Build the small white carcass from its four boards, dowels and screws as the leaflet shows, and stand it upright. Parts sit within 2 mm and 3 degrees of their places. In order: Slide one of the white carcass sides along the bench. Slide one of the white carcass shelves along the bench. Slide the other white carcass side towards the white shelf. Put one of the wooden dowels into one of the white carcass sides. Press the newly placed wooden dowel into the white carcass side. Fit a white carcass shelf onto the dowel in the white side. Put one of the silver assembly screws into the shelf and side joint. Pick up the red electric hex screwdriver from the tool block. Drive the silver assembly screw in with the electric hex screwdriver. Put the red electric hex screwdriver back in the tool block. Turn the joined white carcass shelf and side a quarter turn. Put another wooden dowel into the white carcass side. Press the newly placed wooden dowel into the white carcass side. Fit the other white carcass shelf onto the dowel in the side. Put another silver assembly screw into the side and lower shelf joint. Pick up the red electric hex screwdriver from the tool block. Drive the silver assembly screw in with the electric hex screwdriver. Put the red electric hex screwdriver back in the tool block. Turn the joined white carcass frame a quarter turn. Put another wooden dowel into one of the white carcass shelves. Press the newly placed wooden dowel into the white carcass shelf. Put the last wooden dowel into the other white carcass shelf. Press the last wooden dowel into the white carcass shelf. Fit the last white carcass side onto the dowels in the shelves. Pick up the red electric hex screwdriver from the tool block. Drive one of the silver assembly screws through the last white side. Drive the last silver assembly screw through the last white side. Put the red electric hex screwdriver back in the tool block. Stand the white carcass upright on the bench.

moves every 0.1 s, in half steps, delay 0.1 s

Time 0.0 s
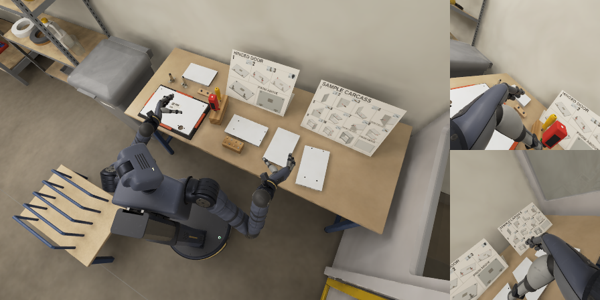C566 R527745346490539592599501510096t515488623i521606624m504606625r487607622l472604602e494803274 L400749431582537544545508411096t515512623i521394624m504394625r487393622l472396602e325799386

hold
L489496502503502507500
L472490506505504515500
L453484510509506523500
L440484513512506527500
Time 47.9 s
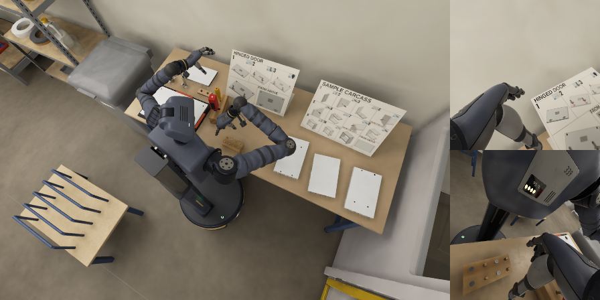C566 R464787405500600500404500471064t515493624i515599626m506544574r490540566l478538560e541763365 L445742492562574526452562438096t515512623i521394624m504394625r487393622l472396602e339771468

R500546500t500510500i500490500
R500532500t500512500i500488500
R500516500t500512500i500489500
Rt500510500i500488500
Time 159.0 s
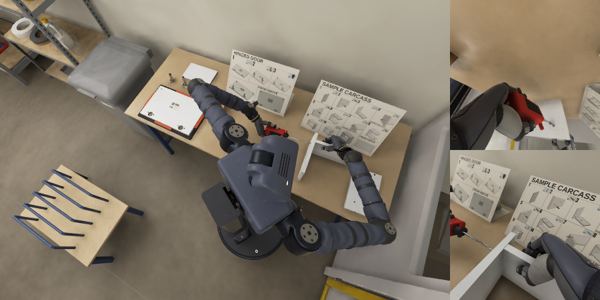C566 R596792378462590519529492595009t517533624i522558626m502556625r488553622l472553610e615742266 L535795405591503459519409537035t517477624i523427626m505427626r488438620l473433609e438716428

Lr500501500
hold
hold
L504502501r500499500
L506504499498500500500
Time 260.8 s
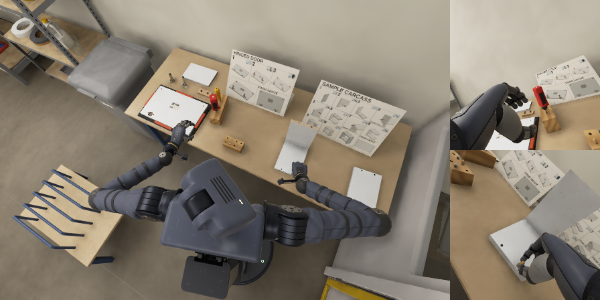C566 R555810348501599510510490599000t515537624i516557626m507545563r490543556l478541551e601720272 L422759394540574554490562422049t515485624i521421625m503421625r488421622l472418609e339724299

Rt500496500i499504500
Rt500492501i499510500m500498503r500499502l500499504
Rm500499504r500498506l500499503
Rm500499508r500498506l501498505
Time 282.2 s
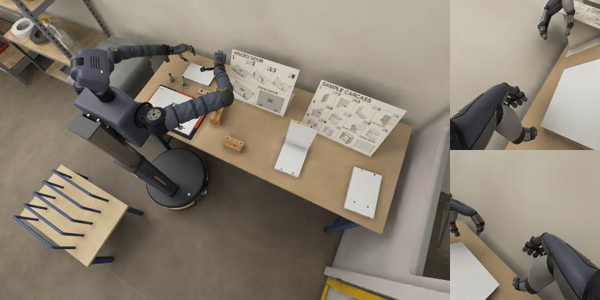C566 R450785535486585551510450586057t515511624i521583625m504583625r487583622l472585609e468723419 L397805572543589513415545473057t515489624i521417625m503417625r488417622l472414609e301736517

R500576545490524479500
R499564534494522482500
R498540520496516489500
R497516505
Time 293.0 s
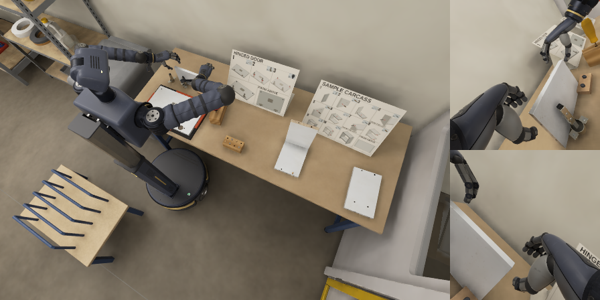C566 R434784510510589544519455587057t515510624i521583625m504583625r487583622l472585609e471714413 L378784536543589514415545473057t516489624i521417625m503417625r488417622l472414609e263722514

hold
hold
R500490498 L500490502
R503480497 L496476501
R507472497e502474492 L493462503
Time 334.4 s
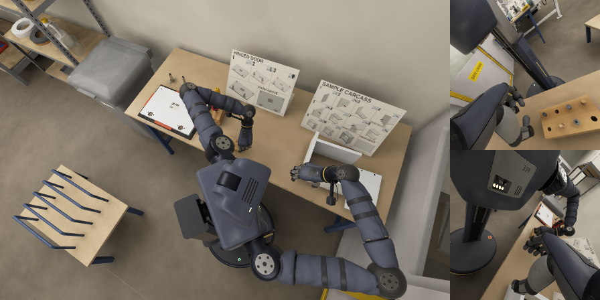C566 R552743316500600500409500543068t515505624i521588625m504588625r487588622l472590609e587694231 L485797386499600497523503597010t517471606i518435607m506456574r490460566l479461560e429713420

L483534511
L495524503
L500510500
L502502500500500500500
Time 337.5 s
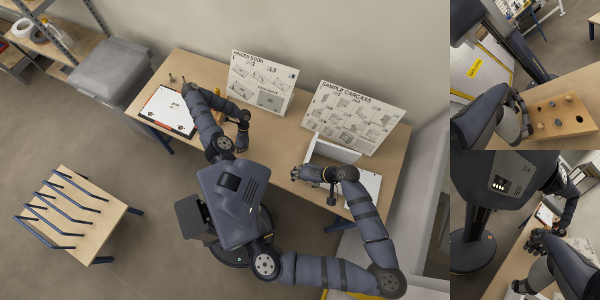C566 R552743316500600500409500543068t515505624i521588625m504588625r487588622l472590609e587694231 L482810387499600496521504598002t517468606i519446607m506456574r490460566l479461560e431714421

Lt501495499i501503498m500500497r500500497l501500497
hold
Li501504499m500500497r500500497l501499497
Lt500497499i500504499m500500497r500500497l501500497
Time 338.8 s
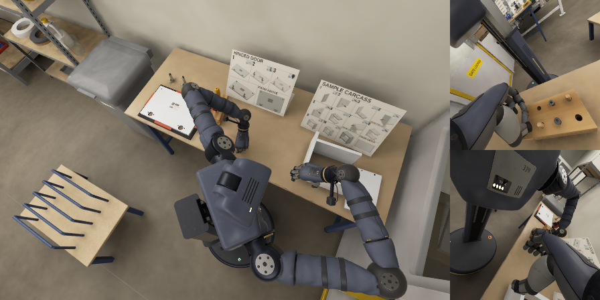C566 R552743316500600500409500543068t515505624i521588625m504588625r487588622l472590609e587694231 L482810388499600496521504598000t517464605i519447607m507456564r490459557l478459552e431714421

L500490500t500499500i500502500m500499501r500499500l500500501
L500488500m500500503r500500502l501500502
L500486500
L500486500t501497499m500500503r500500502l501501502
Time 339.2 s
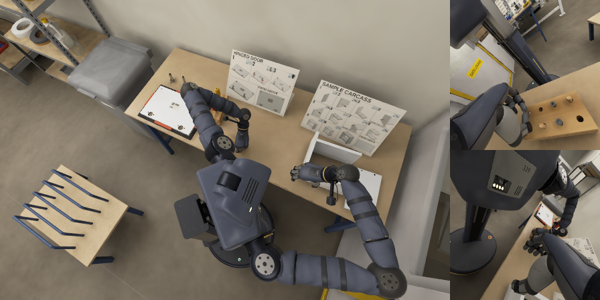C566 R552743316500600500409500543068t515505624i521588625m504588625r487588622l472590609e587694231 L482808388499600496521504598000t517465606i519448608m507456564r490458557l478459552e430713420

L500484500
L500486500
L500488500
hold
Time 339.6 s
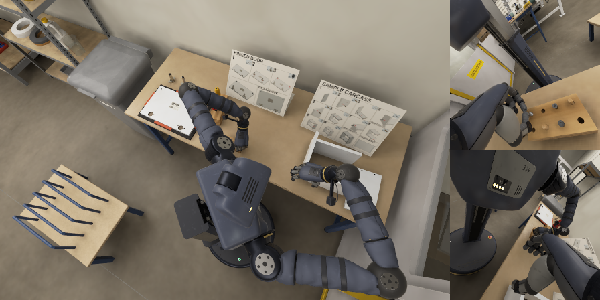C566 R552743316500600500409500543068t515505624i521588625m504588625r487588622l472590609e587694231 L482805388499600496521504598000t518464606i519448608m507456567r490458559l479460554e428712419

hold
hold
hold
L500498500i500503499r500500501
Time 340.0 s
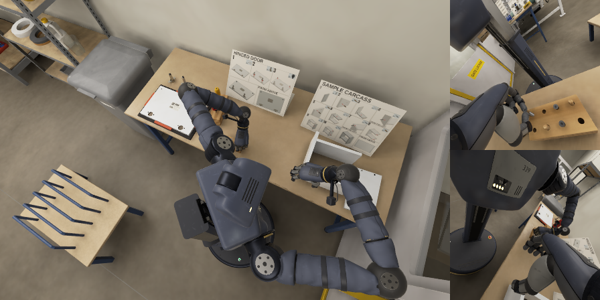C566 R552743316500600500409500543068t515505624i521588625m504588625r487588622l472590609e587694231 L482804388499600496521504598000t518464606i519448608m507456567r490458559l479460554e428712419

L496484499t500499500i500501500
L494476501500498500500t500501500i500499500r500500499
L496494501t500502500i500498500r500500499
L498516500t500506500i499491500m500500502r500500501l500500501
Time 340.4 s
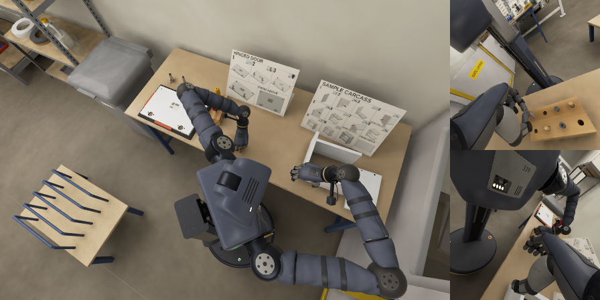C566 R552743316500600500409500543068t515505624i521588625m504588625r487588622l472590609e587694231 L481801388499600496520504598000t518464606i519448608m507456567r490458560l479460554e426711418

L500516500t500508501i499488500m500501503l500500502
Lt500505500i499491500m500502504r500500502
Lm500500504r500500502l500500502
L498500500m499500504r500500502
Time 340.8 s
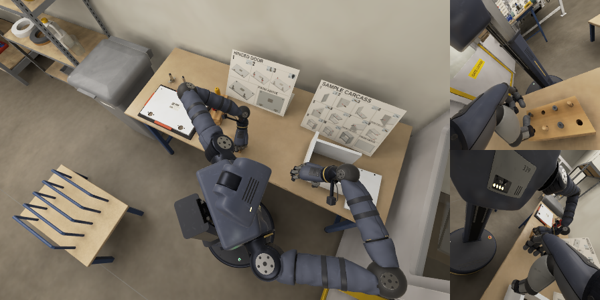C566 R552744316500600500409500543068t515505624i521588625m504588625r487588622l472590609e587694231 L481803388499600496520504598010t518471606i518436608m507457570r490458561l479460556e427711419

Lr500500502l500500502
Lr500500502
Ll500500502
Lr500501501
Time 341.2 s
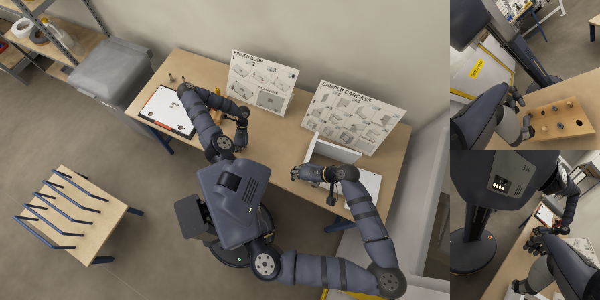C566 R552743316500600500409500543068t515505624i521588625m504588625r487588622l472590609e587694231 L481803388499600496520504598010t518471606i518435608m506457574r490458564l478460558e427711418

L500502500r500501501
L498512500r500501501l501501501
L496522501r500501501
L496522501
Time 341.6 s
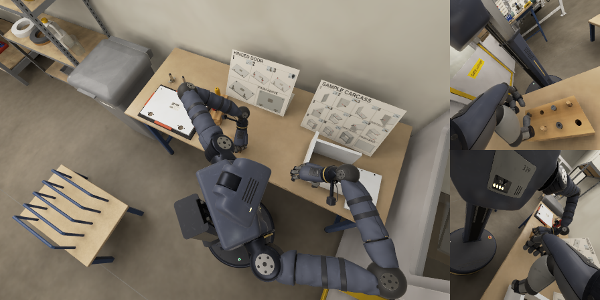C566 R552743316500600500409500543068t515505624i521588625m504588625r487588622l472590609e587694231 L480805388499600496520504598010t518471606i518435608m506457574r490460565l479461560e427712419

L498518500
L500512500
L500510500
L500510500
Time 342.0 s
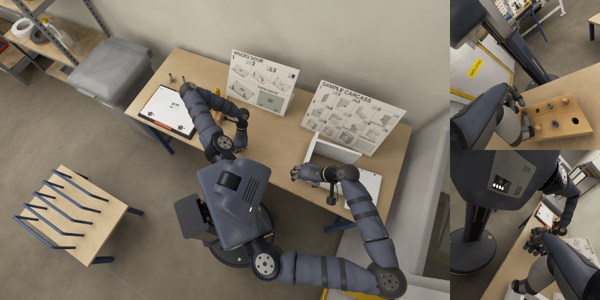C566 R552743316500600500409500543068t515505624i521588625m504588625r487588622l472590609e587694231 L480809388499600496520504598010t518471606i518435608m506457574r490460566l479461560e429713420

L500510500
hold
L498506498t499500502
Li499500500
L500506498498502502500
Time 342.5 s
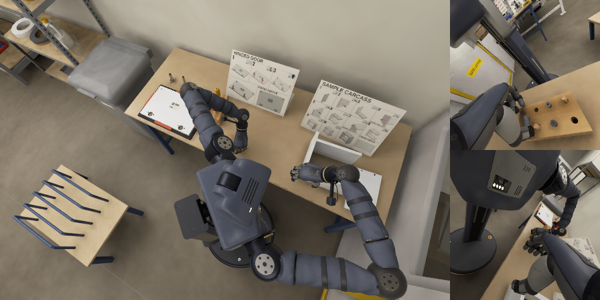C566 R552743316500600500409500543068t515505624i521588625m504588625r487588622l472590609e587694231 L480810388499600496520504598009t518471605i518435608m506457574r490460566l479461560e429713420

L500506498
hold
Lt500497502i501504500
Lt500496501i501505500
hold
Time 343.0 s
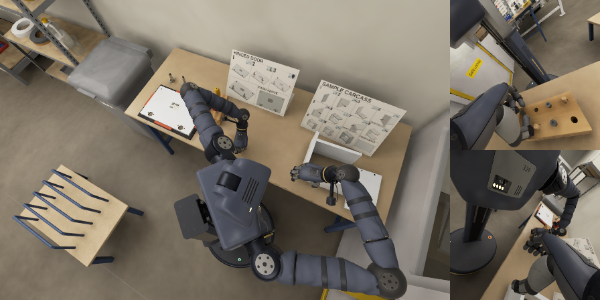C566 R552743316500600500409500543068t515505624i521588625m504588625r487588622l472590609e587694231 L480810388499600496520504598008t518470605i518436608m506457574r490460566l479461560e430713420

Lt500497501i500505500
Li500505500
Lt500498501
Lt500503501i500505500
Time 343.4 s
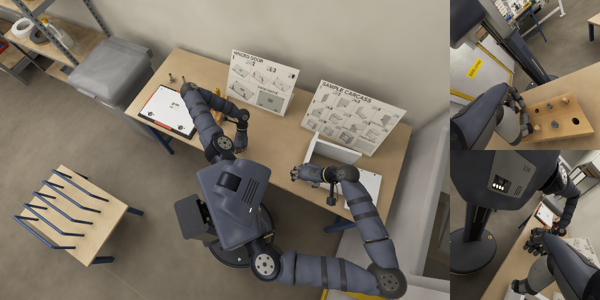C566 R552743316500600500409500543068t515505624i521588625m504588625r487588622l472590609e587694231 L480810388499600495520505598002t517466606i518440608m506457574r490460566l479461560e430713420

L500506502i500504501
Li500504501
Li500504501
Li500504500
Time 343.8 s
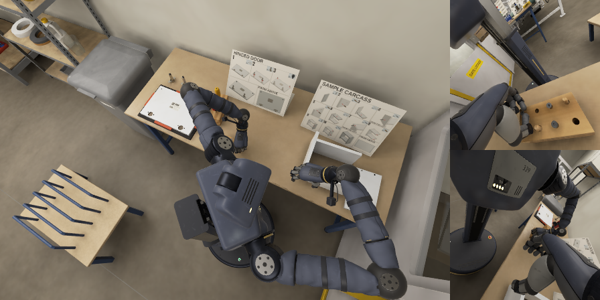C566 R552743316500600500409500543068t515505624i521588625m504588625r487588622l472590609e587694231 L480810388499600495520505598001t517467605i519445607m506457574r490460566l479461560e430713420

Lt500499500i500501499
Lt500497499i500502498m500499498r500499498l500500498
Lt501496499i501503498m500500497r500500497
Lm500500497r500500497l501500497
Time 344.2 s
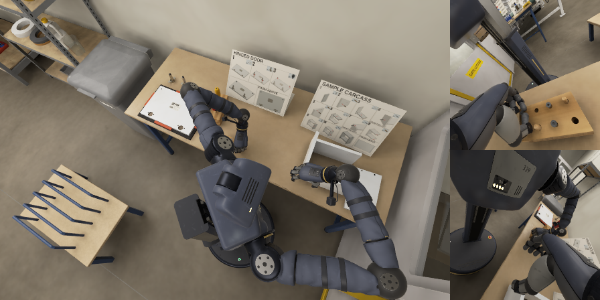C566 R552743316500600500409500543068t515505624i521588625m504588625r487588622l472590609e587694231 L480810388499600495520505598000t517465604i519447606m506456573r490460565l479461559e430713420

Lt501497500i501504499m500500497r500500497
Li500504499m500500497r500500497l501500497
hold
Lt500497499i500504499m500500497r500500497l500500498
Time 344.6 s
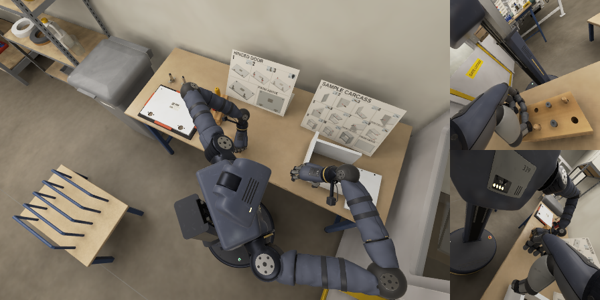C566 R552743316500600500409500543068t515505624i521588625m504588625r487588622l472590609e587694231 L480810388499600495520505598000t518464605i519448606m506457569r491460561l480461555e430713420

Lm500500497l500500498
L500500500
L500496500t500496499i500503499m500500497r499499498l500499498
L502496500i500503499
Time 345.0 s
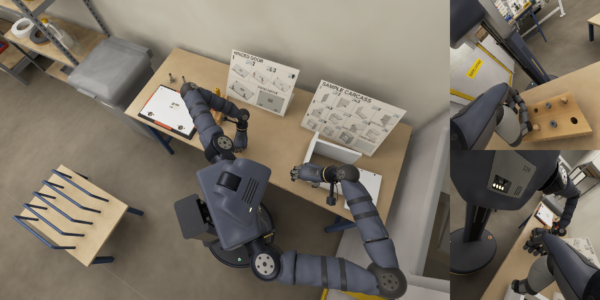C566 R552743316500600500409500543068t515505624i521588625m504588625r487588622l472590609e587694231 L480810388499600495520505598000t518463604i520450606m506457566r491460559l479461553e430713420

Lt500498500i500501500m500499498
Lt500500501i500501501m500499500r500498500l500499500
Lt500499501m500500502r500499501l500499501
Lt500498500m500500503r500499502
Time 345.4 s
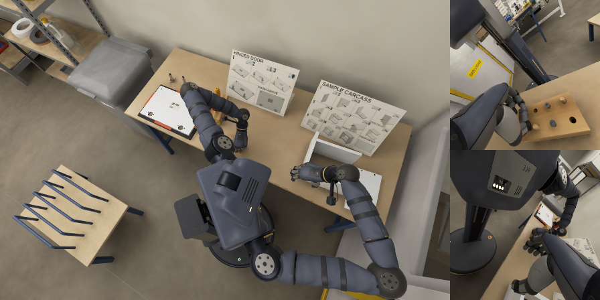C566 R552743316500600500409500543068t515505624i521588625m504588625r487588622l472590609e587694231 L480809388499600495520505598000t518463605i519450607m506456564r490458557l478459552e430713420

Li500502499m500500503r500500502l500500502
Li500501499
Lt500502500i500496500m500500502r500500502
Lt500506501i499488501m500499504r500499503l500500502
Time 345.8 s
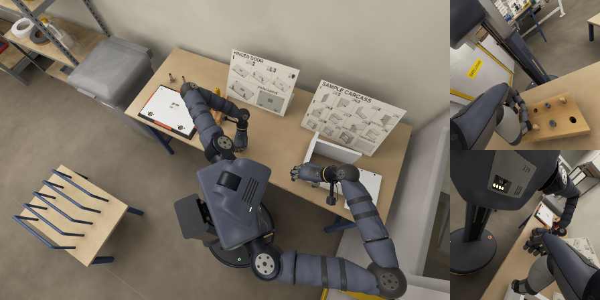C566 R552743316500600500409500543068t515505624i521588625m504588625r487588622l472590609e587694231 L480809388499600495521505598000t518462606i519450607m506456567r490458560l478459554e430713420

Lt500509502i498486500m500499504r500501506l501502504
Lt500507500i498490500m500499504r500502504
Lt500504500r500502503l501501503
Lt500502500m500500502
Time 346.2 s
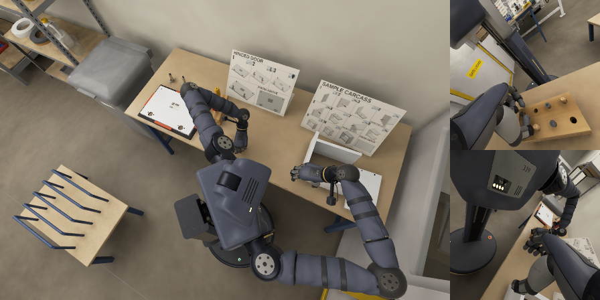C566 R552743316500600500409500543068t515505624i521588625m504588625r487588622l472590609e587694231 L480809388499600495521505598010t518470606i518436607m506455572r490460565l479461558e430713420

Lm500501501r500500501l500500501
Lm500501501
Lm500501501
hold
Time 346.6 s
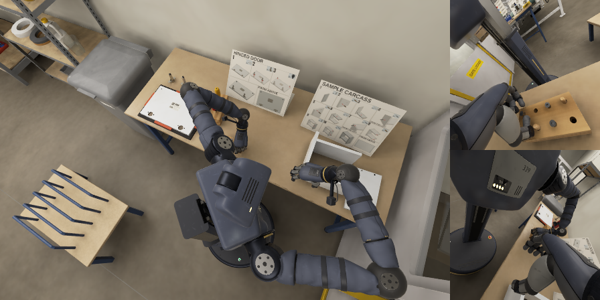C566 R552743316500600500409500543068t515505624i521588625m504588625r487588622l472590609e587694231 L480809388499600495521505598010t518471606i518435608m506456573r490460566l479461559e430713420

hold
L504498499
L508496500
hold
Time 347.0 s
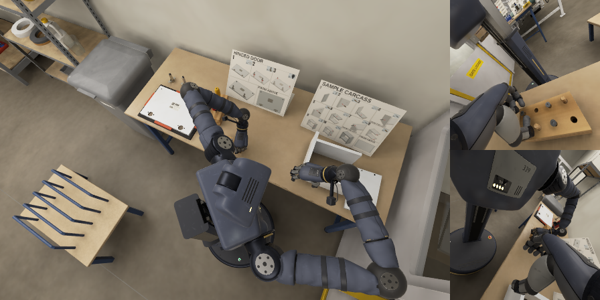C566 R552743316500600500409500543068t515505624i521588625m504588625r487588622l472590609e587694231 L481809388499600495521505598010t518471606i518435608m506456574r490460566l479461559e430713420

hold
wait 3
L504502499
L507502497
L505504497
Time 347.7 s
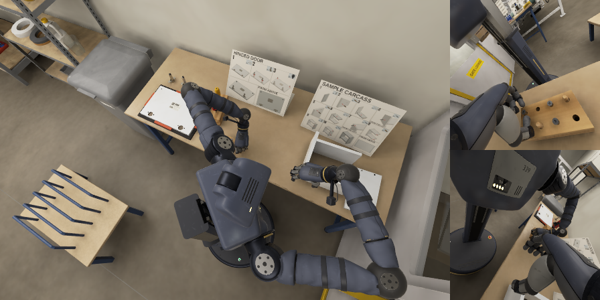C566 R552743316500600500409500543068t515505624i521588625m504588625r487588622l472590609e587694231 L482809388499600495521505598010t518471606i518435608m506456574r490460566l479461559e430714420

L502506498
hold
hold
Lt500500501
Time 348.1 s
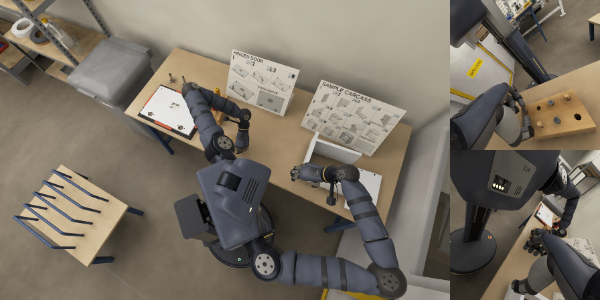C566 R552743316500600500409500543068t515505624i521588625m504588625r487588622l472590609e587694231 L482810388499600496520505598010t518471606i518435608m506456574r490460566l479461559e431714421

hold
hold
Lt500496501i501505500
hold
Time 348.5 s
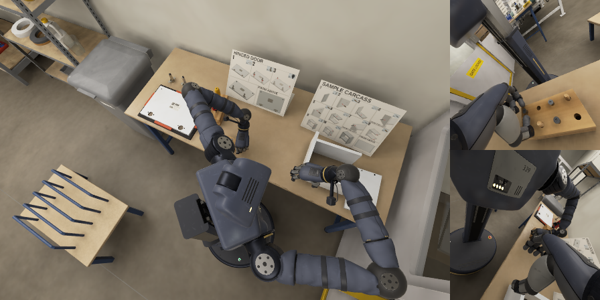C566 R552743316500600500409500543068t515505624i521588625m504588625r487588622l472590609e587694231 L482810388499600496520505598010t518471606i518436608m506456574r490460566l479461559e431714421

Lt500496500i501505500
Lt500497500i500505500
Li500505500
Lt500498501i500505501
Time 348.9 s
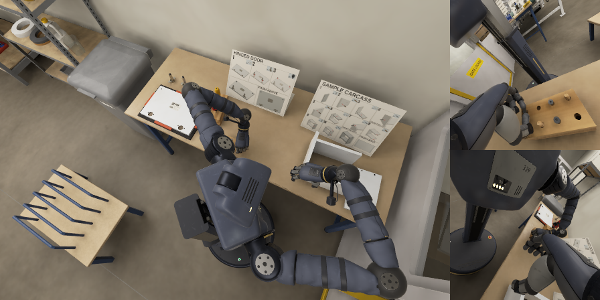C566 R552743316500600500409500543068t515505624i521588625m504588625r487588622l472590609e587694231 L482810388499600496520505598002t518466606i518442608m506456574r490460566l479461559e431714421

Lt500500501i500500501
Lt500499499i500501499r500500499
Lt501497498i501503498m500500497r500500497l501500497
hold
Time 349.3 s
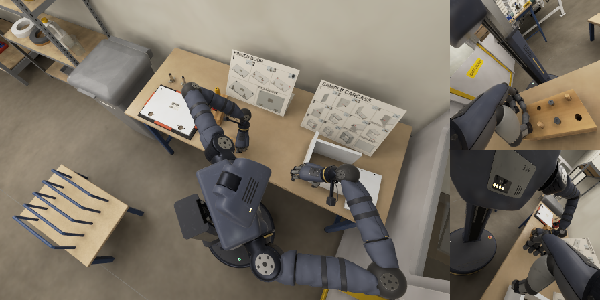C566 R552743316500600500409500543068t515505624i521588625m504588625r487588622l472590609e587694231 L482810388499600495520505598000t518466606i519444608m506456574r490460566l479461559e431714421

Lt500496499i501505498m500500497r500500497
Lm500500497r500500497l501500497
Lm500500497r500500497
Li500503499m500500497r500500497l500500498
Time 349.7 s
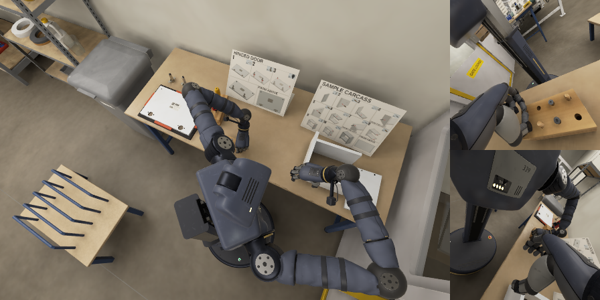C566 R552743316500600500409500543068t515505624i521588625m504588625r487588622l472590609e587694231 L482810388499600495520505598000t518464605i519446607m506456569r490460561l480461555e431714421

Lt500497499m500500497r500500497l500500498
Lm500500497l500499498
Lt501496499m500500497r500499498
Lt501497499
